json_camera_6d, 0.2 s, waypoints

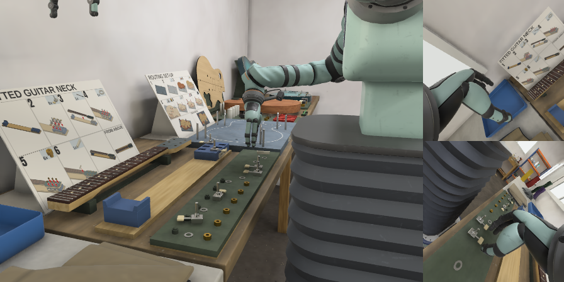R 123 0 1046, 0 97 24, -29 23 -93, 32, tips 12 17 104, 18 62 105, 3 62 105. L -234 -220 599, 0 97 24, 94 8 -33, 47, tips 13 2 104, 12 -80 105, 5 -36 62. Base. Camera 329, 0 -97 -24
{"right": {"position": [0.123, 0.000, 1.046], "rotation": [0.956, 0.066, -0.285, -0.292, 0.231, -0.928], "gripper": 0.032, "thumb": [0.012, 0.017, 0.104], "index": [0.018, 0.062, 0.105], "middle": [0.003, 0.062, 0.105]}, "left": {"position": [-0.234, -0.220, 0.599], "rotation": [0.335, -0.225, 0.915, 0.942, 0.080, -0.325], "gripper": 0.047, "thumb": [0.013, 0.002, 0.104], "index": [0.012, -0.080, 0.105], "middle": [0.005, -0.036, 0.062]}, "base": [0.000, 0.000, 0.000]}

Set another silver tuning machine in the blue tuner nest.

{"right": {"position": [0.136, 0.018, 1.027], "rotation": [0.959, 0.069, -0.276, -0.284, 0.222, -0.933], "gripper": 0.032, "thumb": [0.012, 0.018, 0.104], "index": [0.018, 0.061, 0.105], "middle": [0.003, 0.062, 0.105]}, "left": {"position": [-0.234, -0.220, 0.599], "rotation": [0.335, -0.225, 0.915, 0.942, 0.080, -0.325], "gripper": 0.047, "thumb": [0.013, 0.002, 0.104], "index": [0.012, -0.080, 0.105], "middle": [0.005, -0.036, 0.062]}, "base": [0.000, 0.000, 0.000]}
